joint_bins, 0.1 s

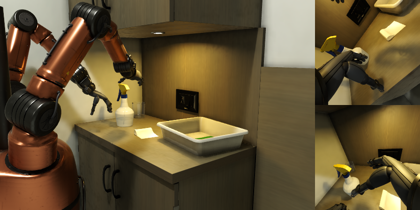R joints -27 35 0 101 -29 -9 76, 547 154 255, 8 84 -53, 100 -10 0, 81, tips 13 -10 103, 18 89 104, 3 89 105, -11 90 102. L joints 11 11 2 132 -107 11 87, 434 238 106, 0 0 -100, -100 0 0, 81, tips 13 10 103, 18 -89 104, 3 -89 105, -11 -90 102. Torso joints 133. Camera -165 -1016 381, 59 79 -17, 80 -60 -1

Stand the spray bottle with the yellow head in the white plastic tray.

122 139 126 115 135 126 129 238 128 134 130 128 126 129 128 129 129 128 128 128 128 128 128 128 128 128 128 255 128 128 128 128 128 128 128 128 128 128 128 128 128
